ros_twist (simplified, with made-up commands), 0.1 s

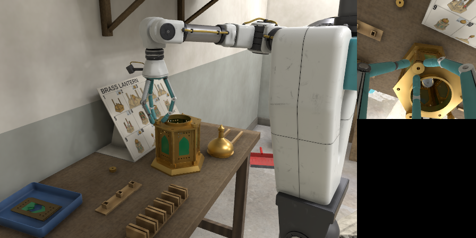R 554 -185 180, 0 0 -100, 5 -100 0, 30, tips 0 -21 199, 19 11 200, -18 10 199. Base. Camera -82 499 511, 59 -74 -33, -79 -62 -1

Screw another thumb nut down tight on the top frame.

twist: {linear: {x: 0.000, y: -0.001, z: 0.008}, angular: {x: 0.03, y: -0.02, z: 2.02}}
gripper: {position: 0.030}
thumb: {thumb_x: 0.000, thumb_y: 0.000, thumb_z: 0.000}
index: {index_x: 0.000, index_y: 0.000, index_z: 0.000}
middle: {middle_x: 0.000, middle_y: 0.000, middle_z: 0.000}
cmd_vel: {linear: {x: 0.000, y: 0.000}, angular: {z: 0.00}}
